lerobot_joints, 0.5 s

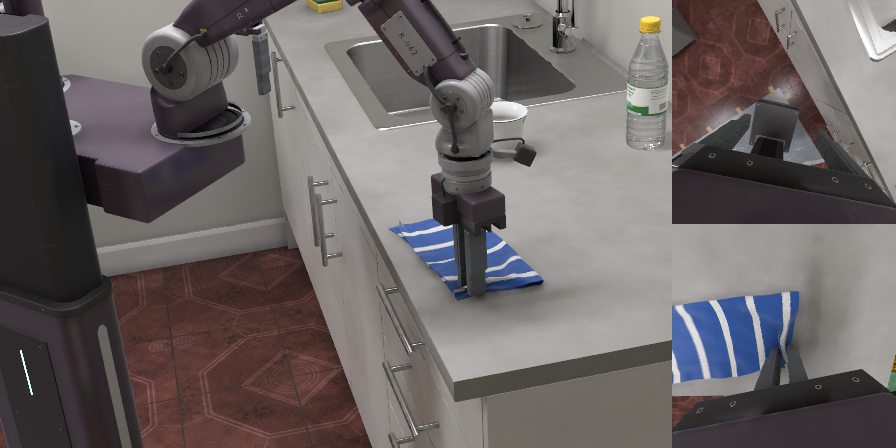R joints 87 49 92 -1 37 -54, 81 -615 15, -1 -2 -100, -53 -85 3, 14. L joints -36 24 109 0 47 36, 343 -23 128, 0 0 -100, 0 -100 0, 110. Torso joints 733. Camera -1067 -1239 787, 72 53 -46, 55 -83 -9
{"right_j1.pos": 86.7, "right_j2.pos": 49.1, "right_j3.pos": 92.3, "right_j4.pos": -1.4, "right_j5.pos": 37.4, "right_j6.pos": -53.8, "right_grip.pos": 12, "left_j1.pos": -36.5, "left_j2.pos": 23.9, "left_j3.pos": 109.4, "left_j4.pos": 0.0, "left_j5.pos": 46.7, "left_j6.pos": 36.5, "left_grip.pos": 100, "t1.pos": 733.1}

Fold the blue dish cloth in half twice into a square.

{"right_j1.pos": 87.7, "right_j2.pos": 50.4, "right_j3.pos": 89.3, "right_j4.pos": -0.9, "right_j5.pos": 39.1, "right_j6.pos": -55.2, "right_grip.pos": 38, "left_j1.pos": -36.5, "left_j2.pos": 23.9, "left_j3.pos": 109.4, "left_j4.pos": 0.0, "left_j5.pos": 46.7, "left_j6.pos": 36.4, "left_grip.pos": 100, "t1.pos": 733.0}
